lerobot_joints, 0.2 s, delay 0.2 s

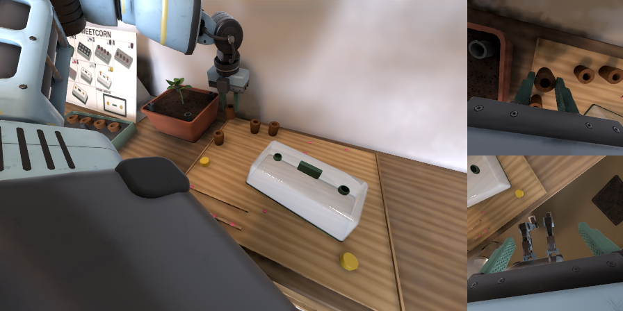R joints 138 32 -58 120 -56 116 -81, 339 -136 271, 0 0 -100, 0 -100 0, 110. L joints -6 128 27 96 -66 67 -134, 538 423 97, 11 4 -99, 37 -93 0, 35. Torso joints 324. Base. Head 46 48. Camera 196 57 403, 47 48 -74, 72 -70 0
{"right_j1.pos": 138.3, "right_j2.pos": 32.0, "right_j3.pos": -58.5, "right_j4.pos": 119.5, "right_j5.pos": -55.8, "right_j6.pos": 115.6, "right_j7.pos": -80.6, "right_grip.pos": 100, "left_j1.pos": -6.0, "left_j2.pos": 128.1, "left_j3.pos": 27.4, "left_j4.pos": 96.2, "left_j5.pos": -66.3, "left_j6.pos": 66.6, "left_j7.pos": -133.6, "left_grip.pos": 32, "t1.pos": 323.6, "forward.pos": 0.0, "left.pos": 0.0, "turn_left.pos": 0.0, "pan.pos": 45.7, "tilt.pos": 47.6}

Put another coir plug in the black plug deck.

{"right_j1.pos": 138.3, "right_j2.pos": 32.0, "right_j3.pos": -58.5, "right_j4.pos": 119.5, "right_j5.pos": -55.7, "right_j6.pos": 115.6, "right_j7.pos": -80.6, "right_grip.pos": 100, "left_j1.pos": 5.7, "left_j2.pos": 125.2, "left_j3.pos": 25.7, "left_j4.pos": 104.3, "left_j5.pos": -65.8, "left_j6.pos": 73.3, "left_j7.pos": -129.3, "left_grip.pos": 27, "t1.pos": 323.6, "forward.pos": 0.0, "left.pos": 0.0, "turn_left.pos": 0.0, "pan.pos": 45.7, "tilt.pos": 47.6}
